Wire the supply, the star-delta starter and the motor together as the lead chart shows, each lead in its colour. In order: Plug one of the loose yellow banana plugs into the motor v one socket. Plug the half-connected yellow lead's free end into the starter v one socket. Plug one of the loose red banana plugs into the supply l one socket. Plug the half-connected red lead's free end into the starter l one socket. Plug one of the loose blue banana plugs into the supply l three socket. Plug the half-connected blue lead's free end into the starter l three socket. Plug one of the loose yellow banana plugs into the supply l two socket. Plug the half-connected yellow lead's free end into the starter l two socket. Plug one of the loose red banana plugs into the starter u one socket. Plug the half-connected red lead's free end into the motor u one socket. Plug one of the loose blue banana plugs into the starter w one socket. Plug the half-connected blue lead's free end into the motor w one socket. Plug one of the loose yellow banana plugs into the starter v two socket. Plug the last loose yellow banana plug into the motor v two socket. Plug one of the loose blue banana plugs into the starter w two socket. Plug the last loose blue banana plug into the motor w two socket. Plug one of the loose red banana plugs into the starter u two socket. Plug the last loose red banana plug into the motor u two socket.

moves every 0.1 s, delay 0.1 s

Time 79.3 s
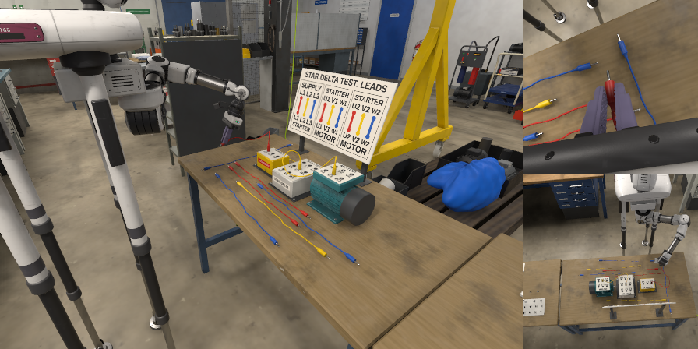C528 R462614548468594486458499591011e394537560

R562471480510499477500e514505503
R562472480511499476500e516498501
R561473479512500475500e518490498
R561475478512500474500e520499500
R562480477512500474500e525509503
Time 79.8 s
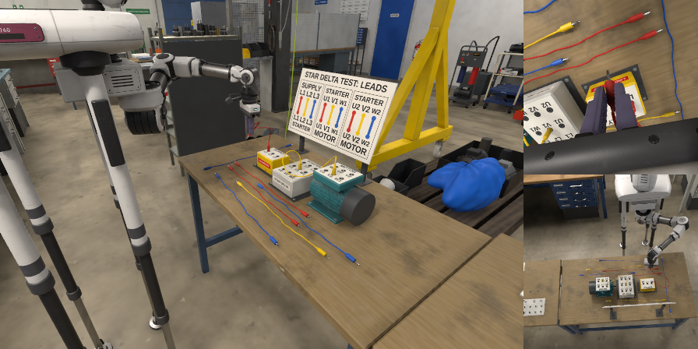C528 R493599537508600505457499590011e403536560

R565486476512500474500
R565496477512500474500
R563505479511500475500
R556513483510500479500e540510497
R550518487508500483500e539513496
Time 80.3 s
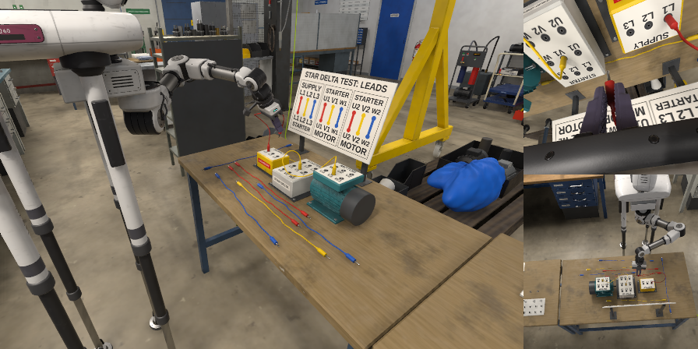C528 R524596525548585523457500590011e422540560

R542522494506500488500e534517496
R535526499504500492500e528521497
R526529504e521522498
R517530506e514519499
R509528506e508516500
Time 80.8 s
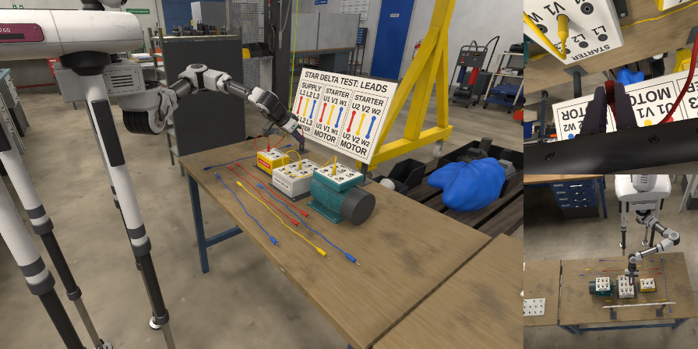C528 R542608523560574529457500590011e435549558

R505524503e506513500
R502520501
R501516500
R499511500
R499506500
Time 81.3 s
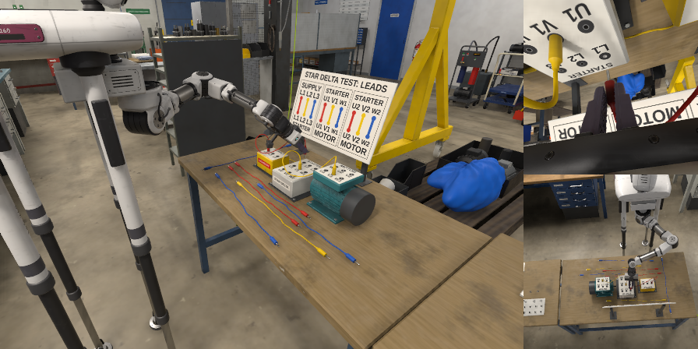C528 R544618524560574529457500590011e437555558

hold
R500501500
hold
hold
R500501499
R500502499
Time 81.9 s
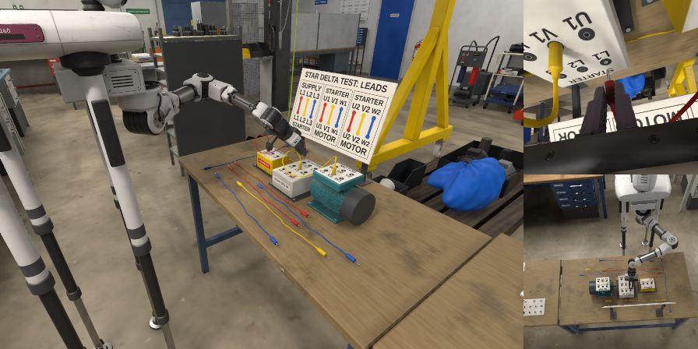C528 R544619524560574529457500590011e437555558

R500504500
R500504500
R500504500
R500504499
R500504500
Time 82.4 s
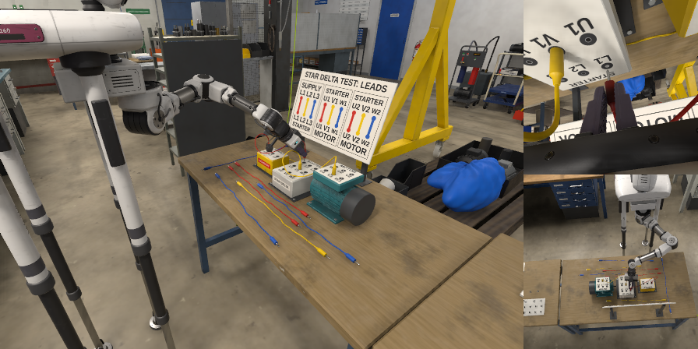C528 R544621524560574529457500590011e438557558

R500505500
R500506501
R500507500
R500506500
R500506500e502501499
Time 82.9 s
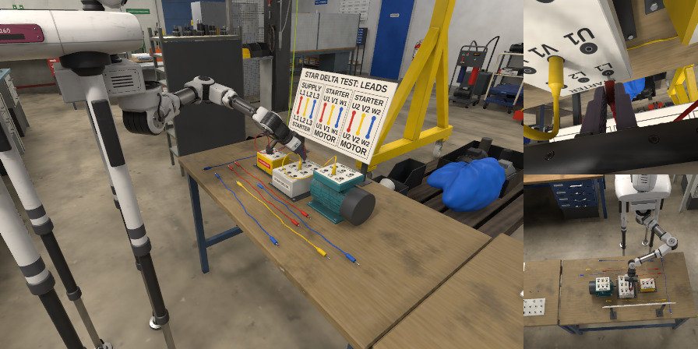C528 R544624524560574529457500590011e438559558

R500508500e502501499
R500509500
R500508500
R500508500
R500509499
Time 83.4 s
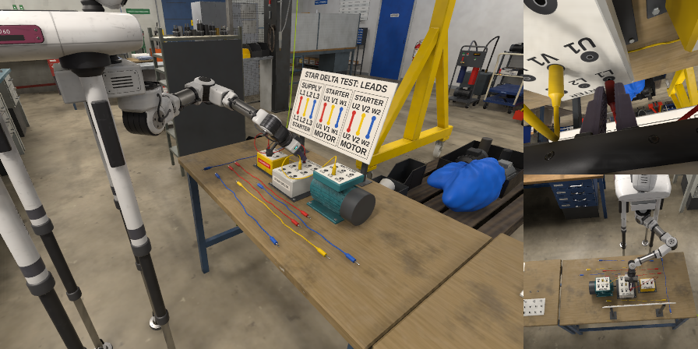C528 R544626524561574529457500590011e438560558

R501511499
R501512499
R500511499
hold
hold
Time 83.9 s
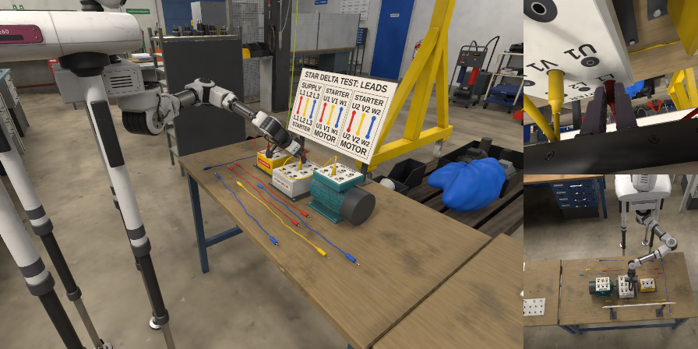C528 R544627524562573530457500590011e438561558

R500509499
R500507499
R500505498
R500503498
R500501499
R499500499
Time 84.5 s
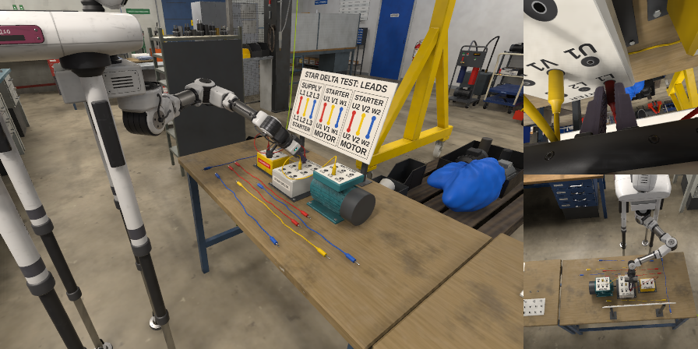C528 R544627524561574530457500590011e438561558

hold
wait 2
R500500498500500500514
R500500499500500500510
hold
hold
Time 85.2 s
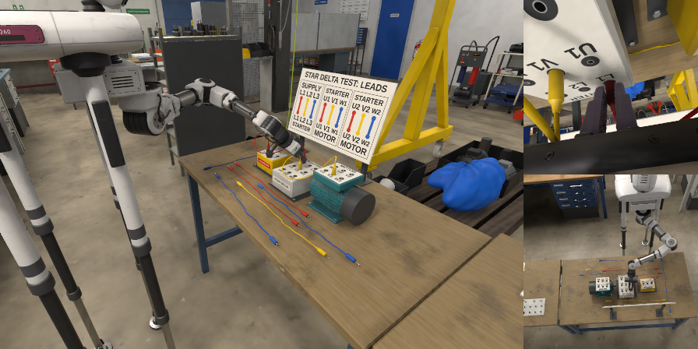C528 R544627524561574530456500590013e438561558

R500500499
hold
R499499500
R499497499
R497494498e499491500
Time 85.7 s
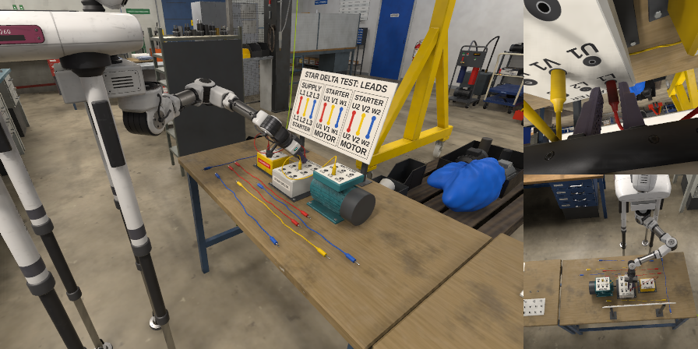C528 R544626523560574529457500590021e438560558

R493488497e496490501
R488481496e492487502
R484473493e488484503
R481467490e487478502
R479462489e485474501
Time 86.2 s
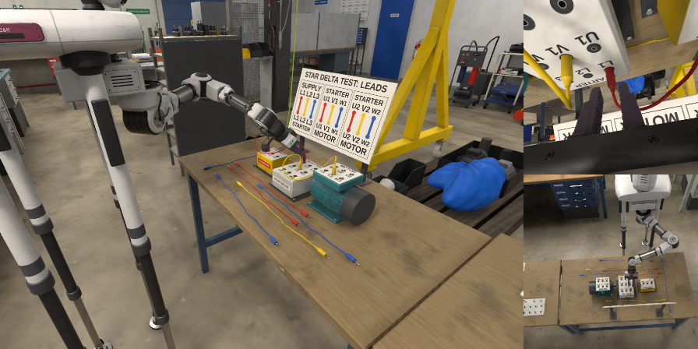C528 R538616520561574529457500590021e434553559

R476460489e482473501
R471461492e477474501
R466464497e468476503
R461468504e459480503
R459472510e451484503
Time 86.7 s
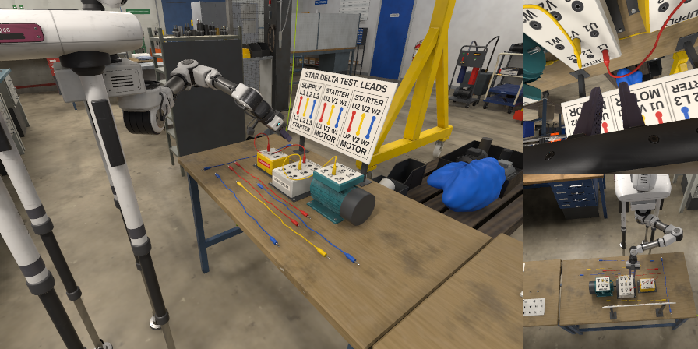C528 R522597518561574529457500590021e420540560

R460477512e449488502
R466483511e455492500
R477488509
R487493506
hold
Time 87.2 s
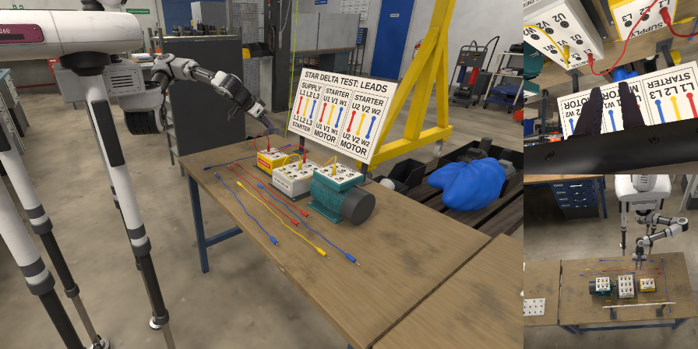C528 R507589522561574529457500590021e401537561

hold
R500500500
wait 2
B499503500
B496509500
B492517500
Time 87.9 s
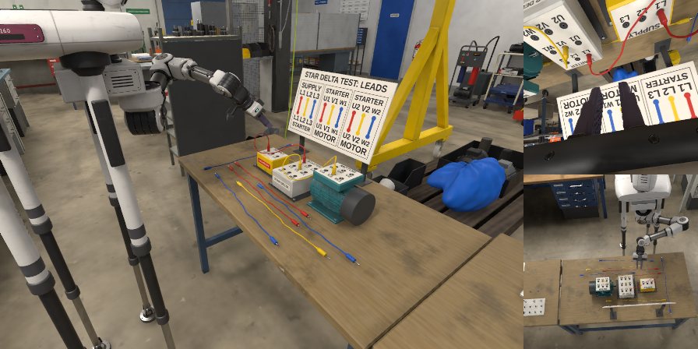C528 R507589523560574529457500590021e399537561

B488525499
B485531499
B483536499
B482540499
B481542499
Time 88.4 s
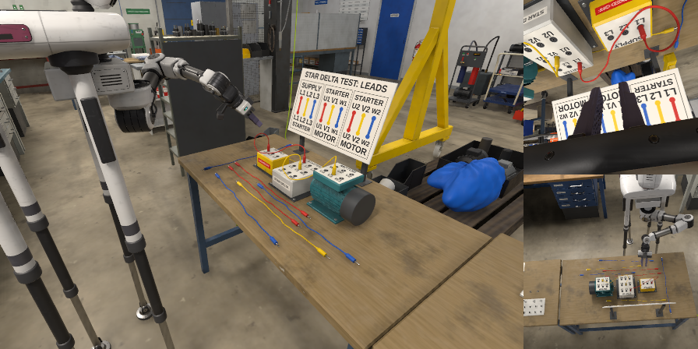C528 R493588531560574529457500590021e385537570

B481542499
B481541499
B482539499
B484534499
B487528500
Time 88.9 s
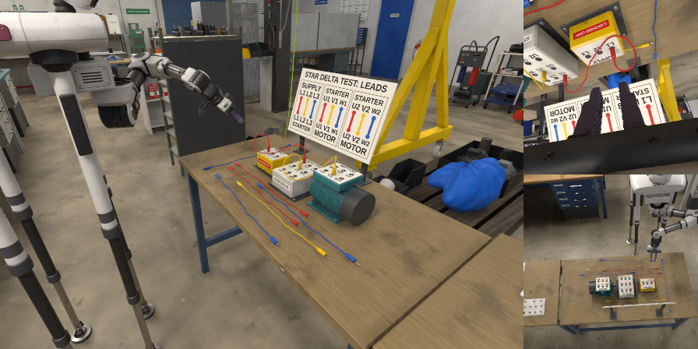C528 R474588542561574529457500590021e366537582

B490522500
B493515500
hold
hold
hold
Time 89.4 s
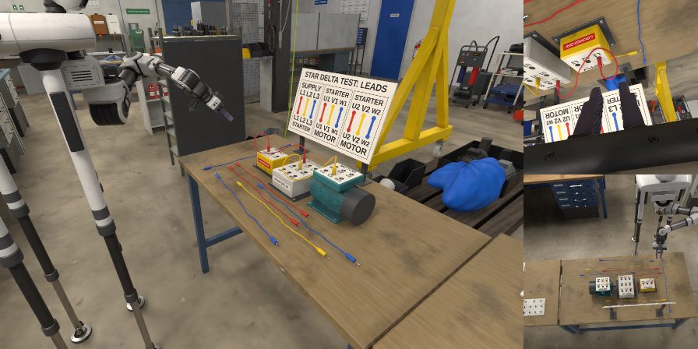C528 R466588547561574529457500590021e360537585

hold
hold
hold
hold
R499503500499500502529
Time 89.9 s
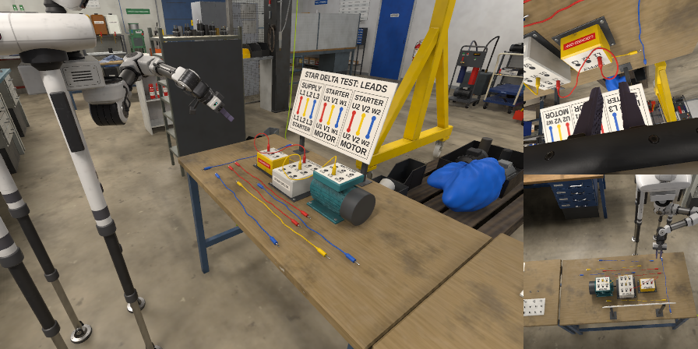C528 R467588547561574529457500590021e360537585

R496506501497500505500
R492511501494499510500
R489516502492498514500
R485522501489498519500
R481526501487498523500e508504502
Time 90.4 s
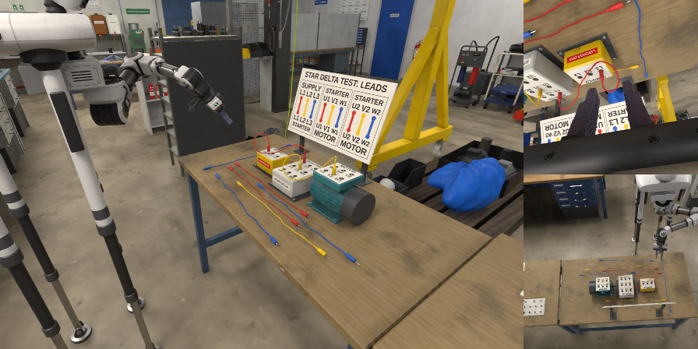C528 R463594547548585523456501590045e361538586

R478527500485498526500e511505502
R476528501484498527500e515509502
R476529500484498527500e516514504
R476529500484497527500e519517504
R477528501484497527500e522520503
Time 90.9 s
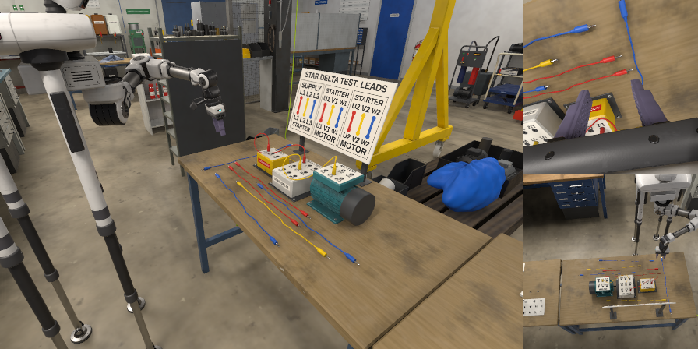C528 R452608548505600499451503587050e368543587

R478528502484498528500e522522503
R479526501484498527500
R479524501485498527500
R480524501486498526500
R482525502487498524500
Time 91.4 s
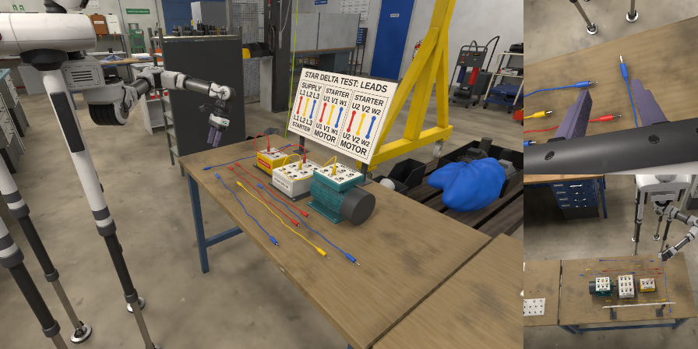C528 R441621548460587472446503584050e379556588

R485526501489498519500e518521498
R488526500492499514500e516509497
R492524500495499509500e514506497
R496522500497499505500e509509498
R499516500499500502500
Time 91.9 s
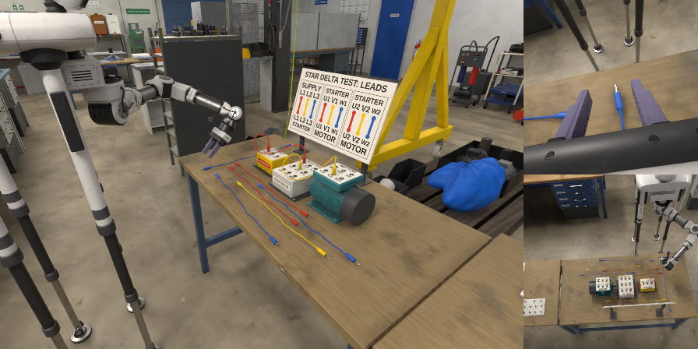C528 R434634549439568458444500583050e387563587

R499510500
R500504500
hold
hold
R500500500
hold
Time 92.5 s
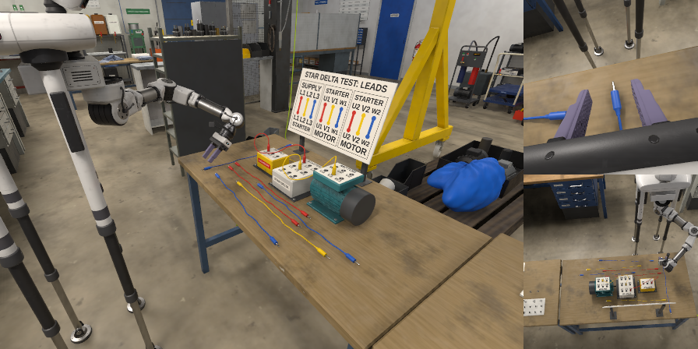C528 R434637549439567458444500583050e387565587

R500501500500500500473
R500503500
R500508501
R499512501
R499516501
R499517501
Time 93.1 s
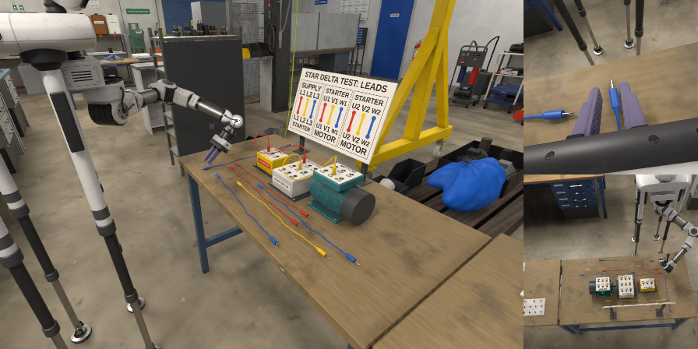C528 R434642549439567458444500583023e388568587

R499515501
R498513500
R499510500
R500507500
hold
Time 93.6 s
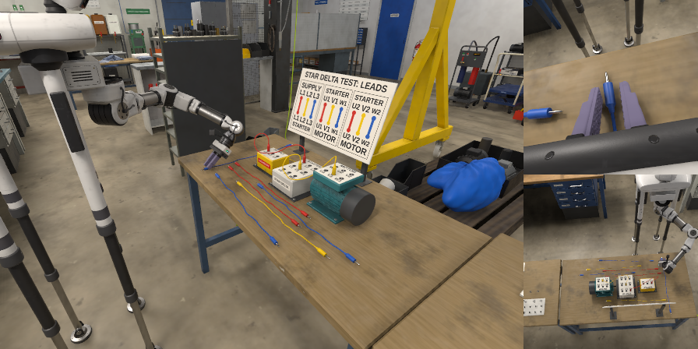C528 R434648549439567458444500583023e388571586

R500501499
hold
R500500500500499500477
hold
R500500500500500500500
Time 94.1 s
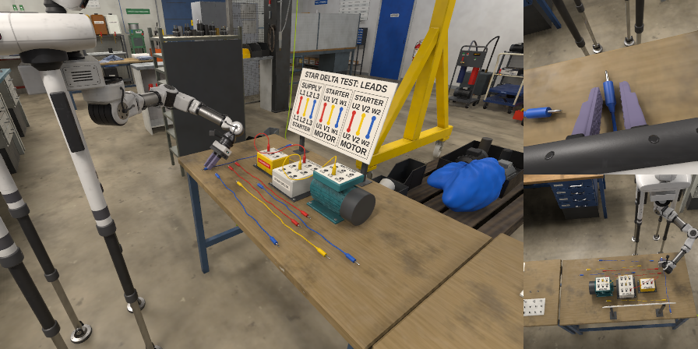C528 R434648549439567458443500582023e388572586

hold
hold
hold
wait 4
R501498500e501495500
R501495499
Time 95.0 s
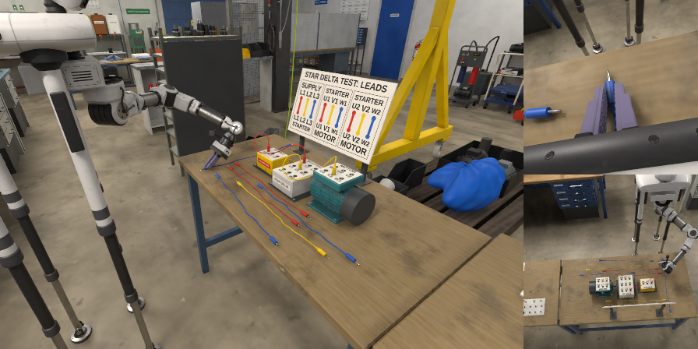C528 R434648549439567458444500583011e388571586

R501490500
R500483501
R501474501501500498500
R501466501502500496500
R501459503504500493500e484466503
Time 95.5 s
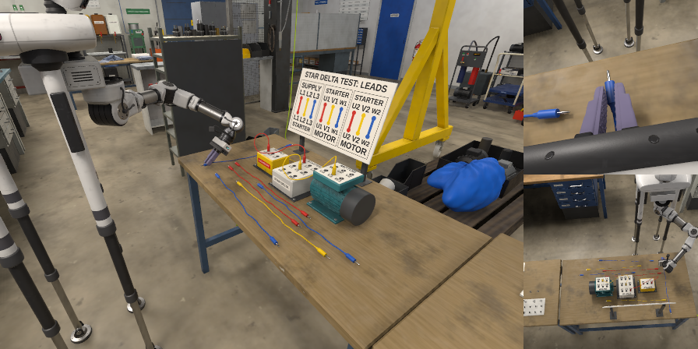C528 R434640549440569459444500583011e386565587

R500456506507501489500
R500452509510502483500
R500450512512502479500
R500447516513501476500e451455495
R500445518514502475500e448455490
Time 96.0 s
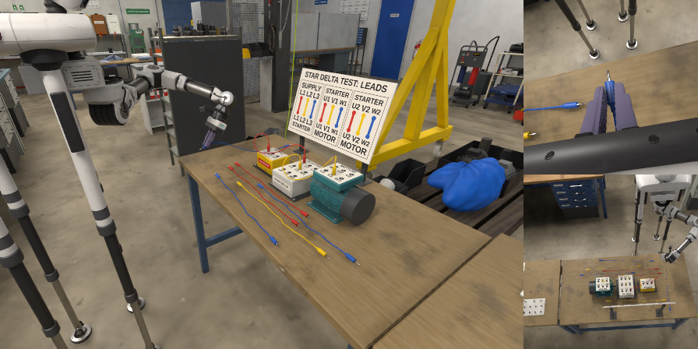C528 R434616553461588472446502584011e368543587

R500444517515502475500e448471490
R500445515515502475500e448490492
R501445515515502475500e449495491
R501443516515502475500e452490486
R502443516514502475500e454491484
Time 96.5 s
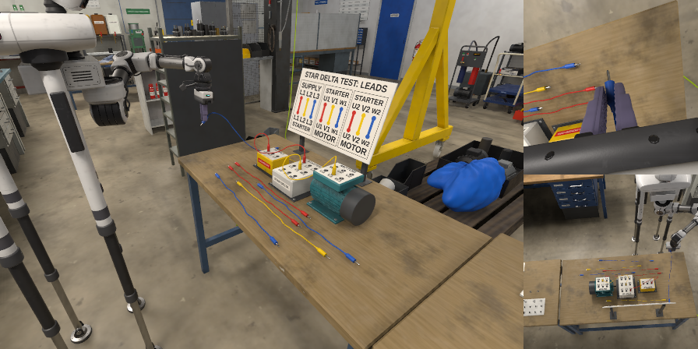C528 R435588561503600498450503587011e342534582

R502445516514502475500
R501449517513502477500
R499453517512501480500
R495462516509501484500e471510490
R492470516508501486500
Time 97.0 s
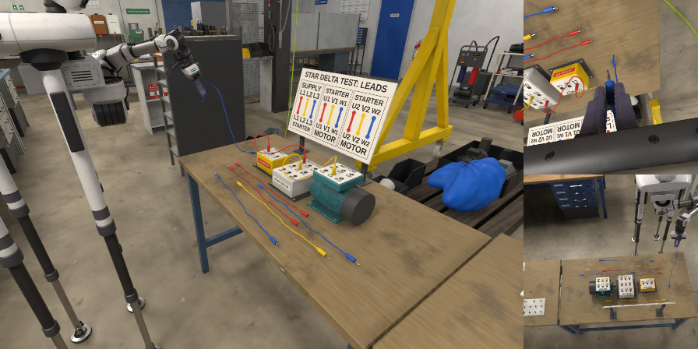C528 R434562569541589519454502589011e324535575

R491476518506501489500
R492479519505501491500
R494482518504501492500
R497484513504500493500
R500488505504500495500
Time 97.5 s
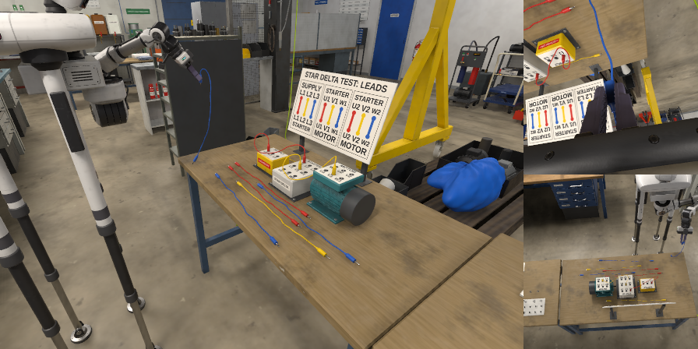C528 R431550578556578526456502590011e316543573

R505493497503500496500
R510499487502500497500e503494500
R515504480e508491503
R521509475e516485505
R527513473e521484508
